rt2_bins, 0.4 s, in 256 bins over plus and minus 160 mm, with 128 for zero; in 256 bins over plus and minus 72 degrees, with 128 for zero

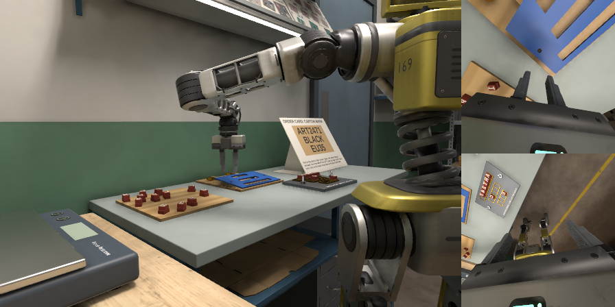R 382 -129 374, 0 0 -100, 0 -100 0, 110. L 387 435 76, 0 0 -100, -24 -97 0, 32. Base. Camera -623 392 227, 99 4 -9, 4 -100 -2

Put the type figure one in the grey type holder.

0 128 128 128 128 128 128 0 97 205 120 128 128 149 181 128 128 128
